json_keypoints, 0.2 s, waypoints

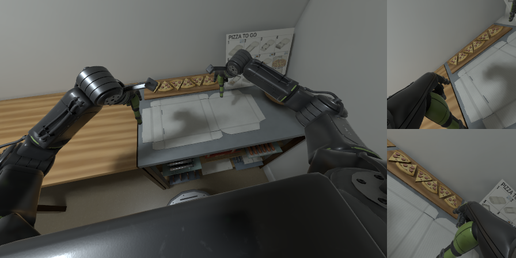R 608 -251 959, 0 0 -100, 100 0 0, 71, tips 15 -12 123, 16 104 124, 6 44 82, -10 40 74, -22 38 77. L 463 119 1040, 0 0 -100, -100 0 0, 72, tips 15 12 123, 16 -105 124, 6 -44 74, -10 -40 66, -22 -39 60. Base. Head -12 58. Camera 92 -15 1431, 52 -11 -85, -20 -98 0
{"right": {"points": [608.4, -251.8, 1079.4, 562.8, -251.5, 959.4, 654.0, -251.3, 959.4], "thumb": [15.1, -12.2, 123.0], "index": [15.9, 104.1, 124.3], "middle": [5.8, 43.9, 82.0], "ring": [-10.1, 40.1, 74.4], "little": [-21.6, 38.3, 77.4]}, "left": {"points": [463.0, 118.5, 1160.2, 416.8, 118.6, 1040.3, 508.8, 118.6, 1040.2], "thumb": [15.1, 12.3, 123.0], "index": [15.6, -105.5, 123.8], "middle": [5.9, -43.8, 74.3], "ring": [-10.0, -39.6, 65.8], "little": [-21.7, -39.2, 60.0]}, "base": [0.0, 0.0, 0.000], "head": [-0.203, 1.005]}

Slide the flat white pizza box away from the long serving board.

{"right": {"points": [608.5, -251.8, 1079.3, 562.6, -251.5, 959.3, 654.3, -251.3, 959.3], "thumb": [14.9, -11.9, 123.1], "index": [15.8, 105.7, 124.2], "middle": [5.8, 42.9, 76.0], "ring": [-9.9, 39.4, 67.1], "little": [-21.0, 39.2, 60.8]}, "left": {"points": [463.0, 118.5, 1160.3, 416.8, 118.5, 1040.4, 508.6, 118.5, 1040.2], "thumb": [15.0, 12.0, 123.1], "index": [15.5, -105.6, 124.0], "middle": [5.9, -43.1, 74.6], "ring": [-10.1, -39.7, 66.4], "little": [-21.5, -39.2, 59.9]}, "base": [0.0, -0.1, 0.000]}
